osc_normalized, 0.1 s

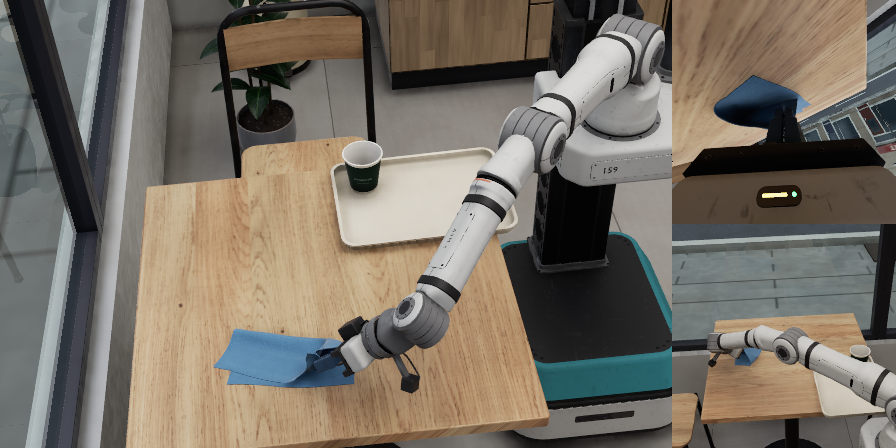R 575 -642 46, -26 -70 -66, 78 -55 28, 2. Camera 1753 -642 1421, -74 2 -67, 8 99 -6

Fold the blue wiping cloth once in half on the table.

[-0.004, 0.013, -0.008, 0.009, 0.031, 0.015, 0.92]
